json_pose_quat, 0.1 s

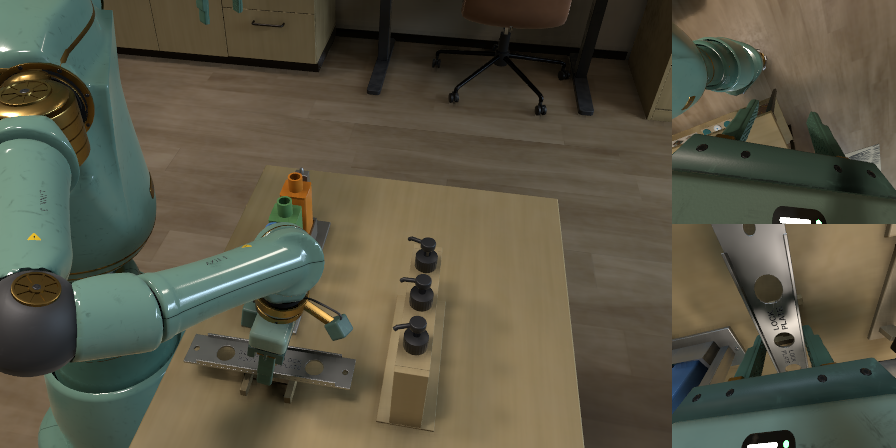R 303 -416 50, -15 7 -99, -43 -90 0, 50. L 331 236 293, -7 11 -99, 86 51 0, 68. Base. Camera 265 -966 776, 18 73 -66, 97 -24 0
{"right": {"position": [0.303, -0.416, 0.050], "rotation": [0.019, -0.972, 0.219, 0.082], "gripper": 0.050}, "left": {"position": [0.331, 0.236, 0.293], "rotation": [0.056, -0.492, -0.868, -0.032], "gripper": 0.068}, "base": [0.000, 0.000, 0.000]}

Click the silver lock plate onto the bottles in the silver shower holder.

{"right": {"position": [0.305, -0.417, 0.065], "rotation": [0.019, -0.972, 0.219, 0.084], "gripper": 0.039}, "left": {"position": [0.331, 0.237, 0.293]}}
